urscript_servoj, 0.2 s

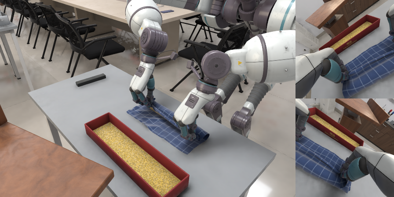R joints 143 28 -114 98 81 -64 72, 797 -20 834, -24 0 -97, 97 1 -24, 0, tips 23 49 154, 33 64 155, 6 59 154. L joints -41 132 72 100 78 -65 55, 808 216 832, -24 0 -97, -97 0 24, 0, tips 19 -49 154, 29 -63 155, 5 -60 154. Torso joints 280. Base. Camera 1303 581 1363, -54 -64 -55, -76 65 -2
servoj([2.5026, 0.4925, -1.9958, 1.7034, 1.4055, -1.1091, 1.2630]) # right
rq_move(255) # right
set_thumb([0.023, 0.049, 0.154]) # right
set_index([0.033, 0.064, 0.155]) # right
set_middle([0.006, 0.059, 0.154]) # right
servoj([-0.7234, 2.3005, 1.2525, 1.7366, 1.3553, -1.1430, 0.9626]) # left
rq_move(255) # left
set_thumb([0.019, -0.049, 0.154]) # left
set_index([0.029, -0.063, 0.155]) # left
set_middle([0.005, -0.060, 0.154]) # left
set_torso([0.280])
set_base([0.000, 0.000, 0.0000])

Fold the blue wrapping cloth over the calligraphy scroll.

servoj([2.5016, 0.4929, -1.9961, 1.7031, 1.4026, -1.1074, 1.2638]) # right
rq_move(254) # right
set_thumb([0.025, 0.081, 0.140]) # right
set_index([0.028, 0.043, 0.146]) # right
set_middle([0.007, 0.051, 0.149]) # right
servoj([-0.7236, 2.3005, 1.2520, 1.7369, 1.3537, -1.1418, 0.9642]) # left
set_thumb([0.025, -0.081, 0.141]) # left
set_index([0.028, -0.042, 0.145]) # left
set_middle([0.007, -0.052, 0.150]) # left
set_base([0.000, 0.000, 0.0002])
